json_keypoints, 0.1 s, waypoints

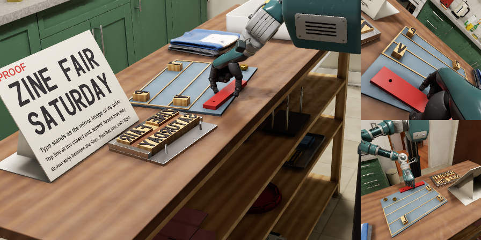R 386 -211 23, 0 0 -100, 100 -2 0, 30, tips 15 16 125, 16 78 125, 7 43 74, -10 40 66, -22 39 59. Base. Camera -291 1236 664, 45 -79 -41, -88 -48 -5
{"arm": {"points": [386.0, -210.3, 143.0, 361.2, -210.4, 23.0, 411.0, -211.3, 23.1], "thumb": [14.8, 15.9, 124.5], "index": [15.6, 78.0, 125.5], "middle": [6.6, 43.5, 74.1], "ring": [-10.1, 40.1, 65.9], "little": [-21.5, 39.4, 59.2]}, "base": [0.0, 0.0, 0.000]}

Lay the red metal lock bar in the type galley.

{"arm": {"points": [387.3, -210.7, 144.0, 366.4, -210.2, 24.1, 407.1, -210.9, 23.9], "thumb": [14.8, 22.3, 124.5], "index": [15.0, 70.7, 125.5], "middle": [6.6, 43.5, 74.2], "ring": [-10.0, 40.4, 64.8], "little": [-21.4, 39.4, 58.9]}, "base": [-0.3, 0.2, 0.000]}
